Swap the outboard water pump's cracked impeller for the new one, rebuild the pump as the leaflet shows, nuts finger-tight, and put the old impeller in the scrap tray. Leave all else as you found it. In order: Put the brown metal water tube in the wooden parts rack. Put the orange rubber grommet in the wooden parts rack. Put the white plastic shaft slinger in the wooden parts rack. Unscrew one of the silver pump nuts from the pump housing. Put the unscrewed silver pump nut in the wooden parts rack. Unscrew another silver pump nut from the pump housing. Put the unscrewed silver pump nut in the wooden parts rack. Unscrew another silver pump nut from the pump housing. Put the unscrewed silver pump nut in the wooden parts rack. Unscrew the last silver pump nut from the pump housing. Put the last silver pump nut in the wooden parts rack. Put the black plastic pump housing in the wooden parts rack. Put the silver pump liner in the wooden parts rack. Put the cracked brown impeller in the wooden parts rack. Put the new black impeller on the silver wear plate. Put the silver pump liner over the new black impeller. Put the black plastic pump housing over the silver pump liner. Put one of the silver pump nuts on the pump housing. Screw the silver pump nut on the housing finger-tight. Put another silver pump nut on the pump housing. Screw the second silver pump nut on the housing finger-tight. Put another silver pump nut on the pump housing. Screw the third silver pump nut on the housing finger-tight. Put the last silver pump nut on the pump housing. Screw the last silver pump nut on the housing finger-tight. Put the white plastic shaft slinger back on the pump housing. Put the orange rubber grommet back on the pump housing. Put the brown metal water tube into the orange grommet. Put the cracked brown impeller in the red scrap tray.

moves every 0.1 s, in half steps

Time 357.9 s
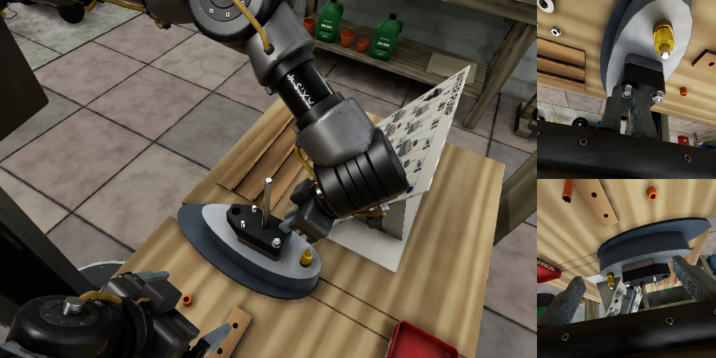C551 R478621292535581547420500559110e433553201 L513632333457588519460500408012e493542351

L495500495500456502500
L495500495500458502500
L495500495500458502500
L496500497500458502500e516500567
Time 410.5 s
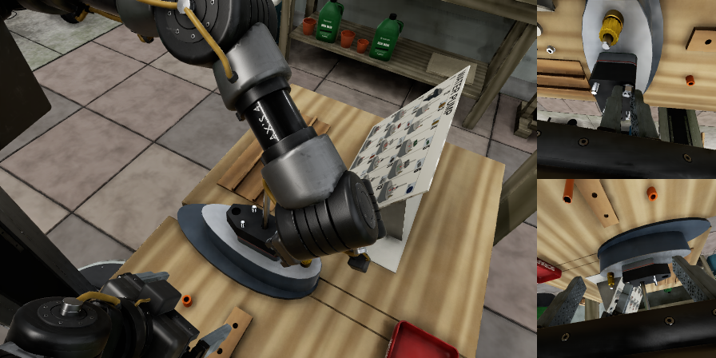C551 R478621292535581547420500559110e433554201 L508633324464588530435500424012e487542339

L498502500500458500500
L498502498500458500500e519498535
L498502498500460500500
L498502498500460500500
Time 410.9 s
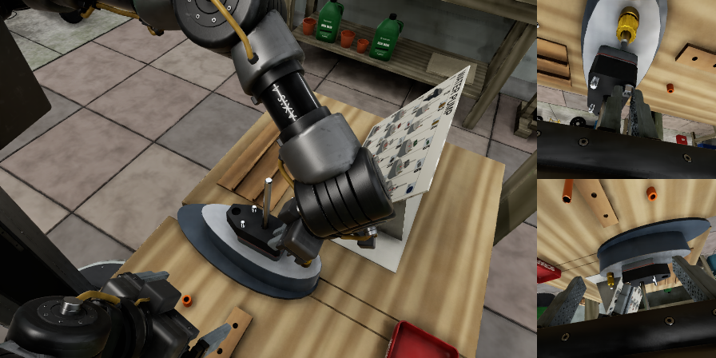C551 R478621292535581547420500559110e433554201 L508633324457588519460500408012e490542345

L498502498500458500500
L496502497500458500500e524500556
L496502497500458500500
L496502497498458500500
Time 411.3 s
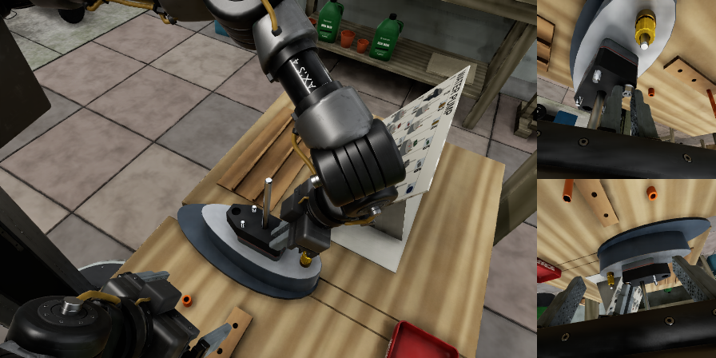C551 R478621292535581547420500559110e433553201 L508633324454588506489501401012e495543356

L498502498498466502500
hold
hold
L498502498500500500500
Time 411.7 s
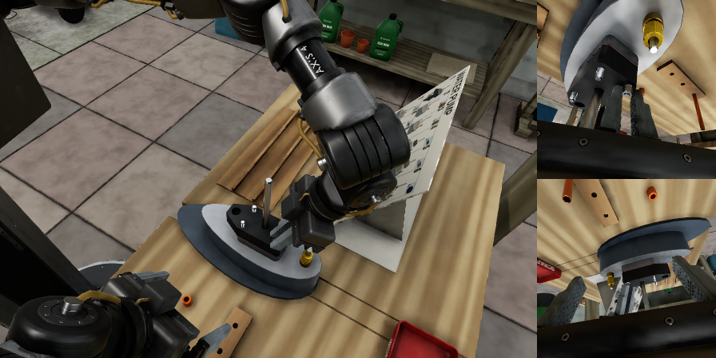C551 R478621292535581547420500559110e433554201 L508633324453588499501500400012e497544363

hold
L498502498500500500514
L498502498500500500510
hold
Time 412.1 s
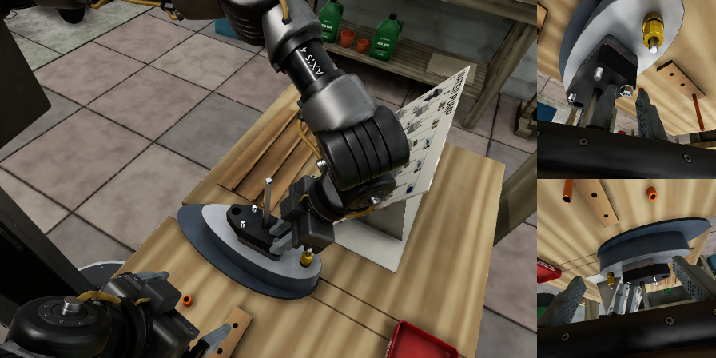C551 R478621292535581547420500559110e433554201 L507633323453588499501500400022e497544363

L500498500
L500498502500504498500
L500498502500518498500
L500500502500532500500
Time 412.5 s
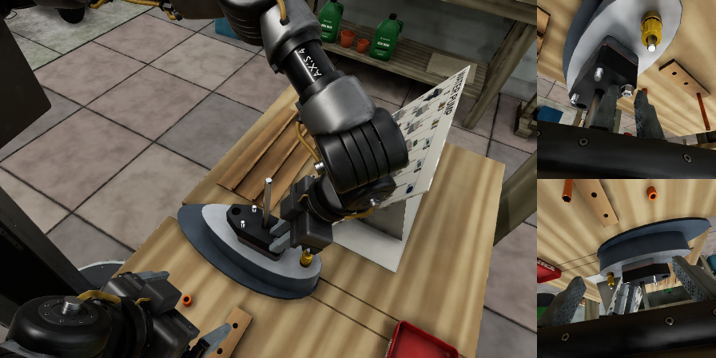C551 R478621292535581547420500559110e433554201 L507633324453588503494500400022e497544361

L500500500500540500500
L498500498500542500500
L498498500500544500500
L500498502500542500500
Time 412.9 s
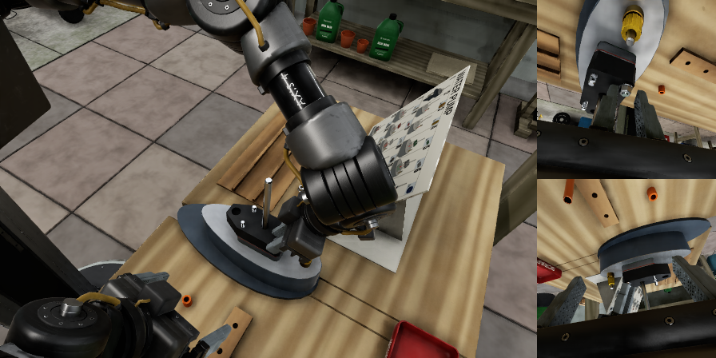C551 R478621292535581547420500559110e433554201 L507633324456588516464500407022e492542350

L501500504500542500500
L501502504500542500500
L502500502500544500500
L502498502500544498500
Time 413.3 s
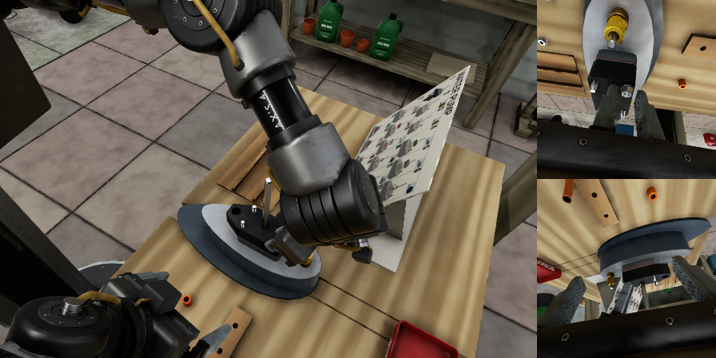C551 R478621292535581547420500559110e433554201 L508633324463588529438499421022e488540342

L500498502500542498500
L500500502502542500500
L502500502500542500500
L502500502500542500500
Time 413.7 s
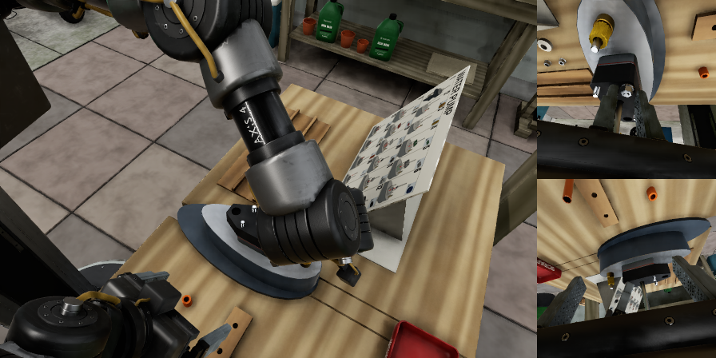C551 R478621292535581547420500559110e433554201 L508633325473588538418500443022e485539337

L502500502500540500500
L500500500500540500500
L500500500500542500500
L502500500500542500500e497492495
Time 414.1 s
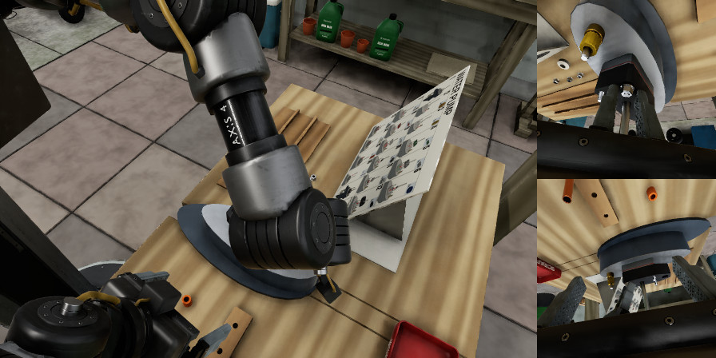C551 R478621292535581547420500559110e433554201 L508633325485588545405500470022e483536335

L502500500500542500500
L504500501500542500500e501490504
L502500502500542500500e505492509
L500500502500542500500
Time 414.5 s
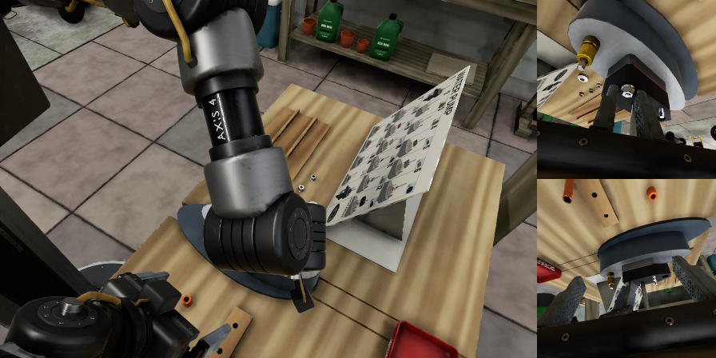C551 R478621292535581547420500559110e433553201 L509633325499588547400500499022e484534335

L500500500500542500500
L500500498500542498500
L500500500500542498500e506490513
L500498498500542500500
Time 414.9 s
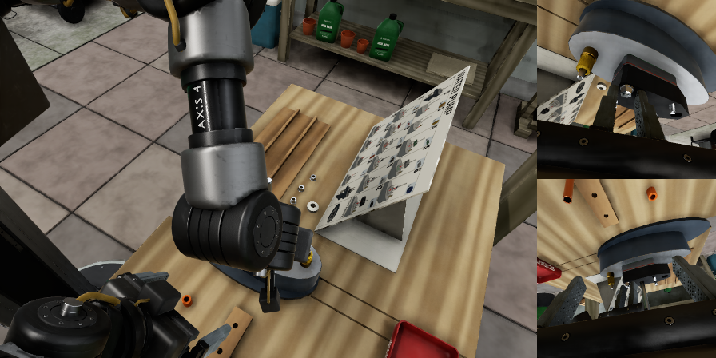C551 R478621292535581548420500559110e433553201 L509633325514588545404500529022e484531337

L502498500500542502500
L504498501500540500500
L500500500500524500500
L500500500500510500500
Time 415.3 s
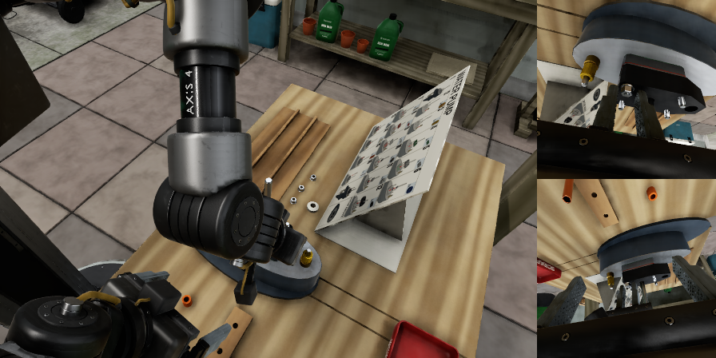C551 R478621292535581547420500559110e433553201 L509633325523588541413500549022e484528338

hold
L500500500
hold
L498498500500500500478
hold
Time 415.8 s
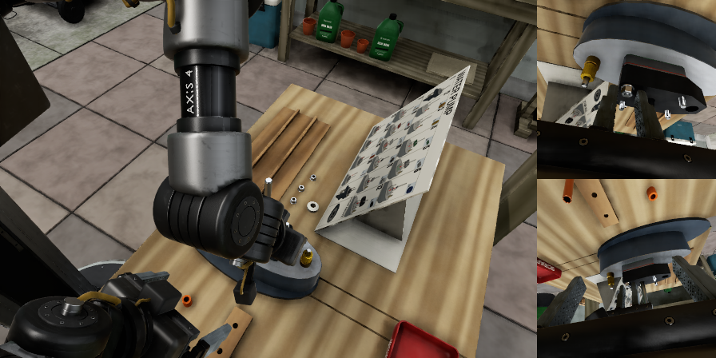C551 R478621292535581547420500559110e433553201 L509633325523588541413500549022e484528338

L500500500
hold
hold
hold
L500500502500490500500
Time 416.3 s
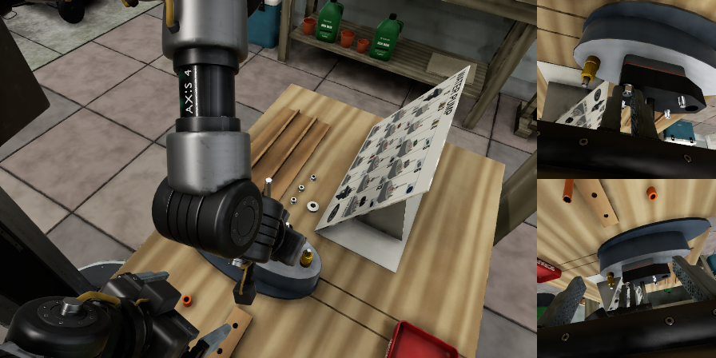C551 R478621292535581547420500559110e433553201 L509633325523588541413500550012e484528338

L500502502500474500500
L498502502500462500500
L498502502500458500500
L500502502500458500500
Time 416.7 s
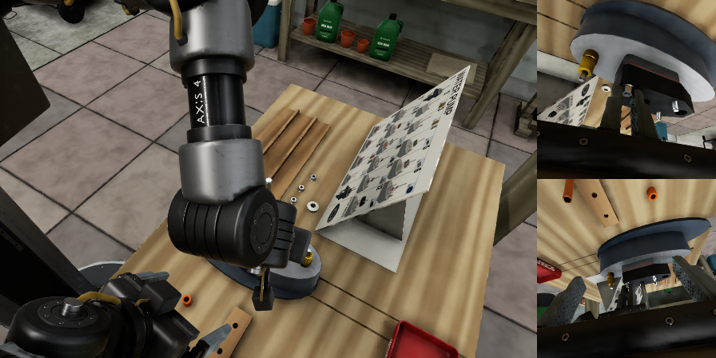C551 R478621292535581547420500559110e433553201 L509633325513588545404500529012e485531337

L500500502500458500500
L498500502500458498500
L498500502500458498500
L498500502500458500500
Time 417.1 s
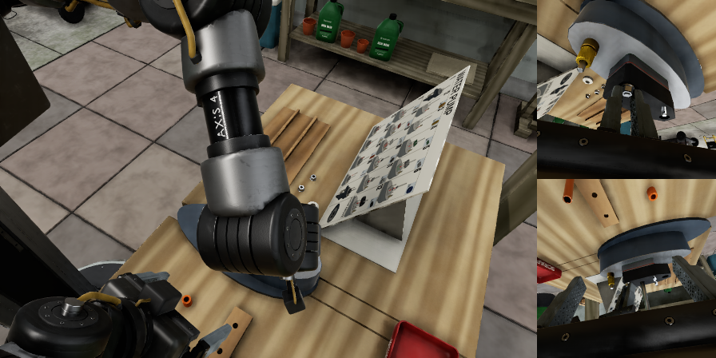C551 R478621292535581547420500559110e433553201 L508632325500588547400500500012e485535337

L496500501500458500500
L496502501500458500500e500514498
L496500501500458500500
L496500501500458500500
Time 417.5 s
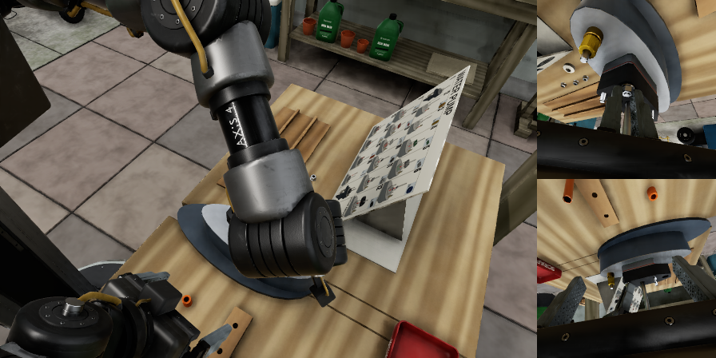C551 R478621292535581547420500559110e433553201 L508632325486588545405500470012e485539336

L496500501500458500500e502508502
L496500501500458500500
L496500501500458500500e503504507
L496500499500458500500
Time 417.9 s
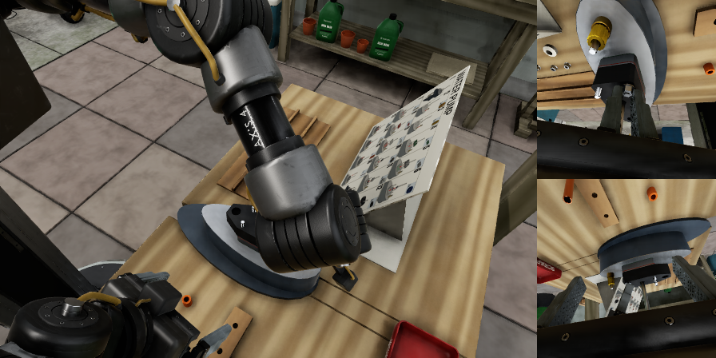C551 R478621292535581548420500559110e433553201 L508632325473588538418500443012e486541337

L496500499500458500500
L496502499500458500500e509504520
L496502499500458500500
L496502499500458500500
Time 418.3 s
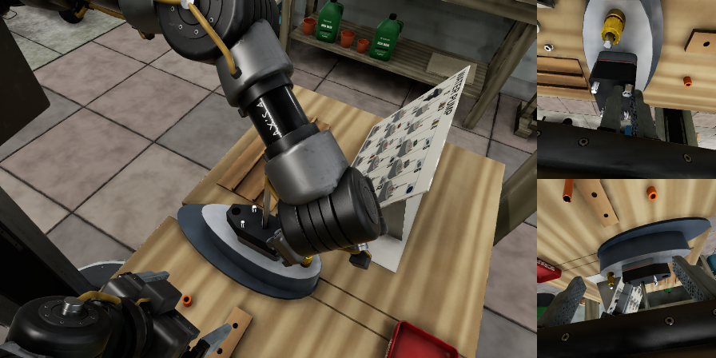C551 R478621292535581547420500559110e433553201 L508632324463588529438500421012e488542341

L496502499500458500500e517500537
L496502499500458500500
L496502499500458500500
L496502497500458502500
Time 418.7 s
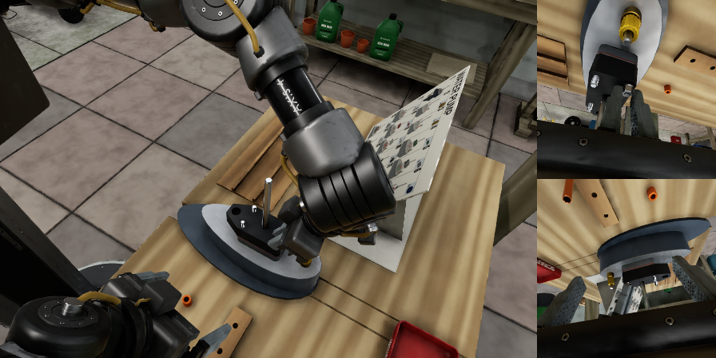C551 R478621292535581547420500559110e433553201 L508632324457589517464500407012e492542348

L496502497500458502500e522500554
L496502497500458502500
L496502497500458500500
L496502497500468500500
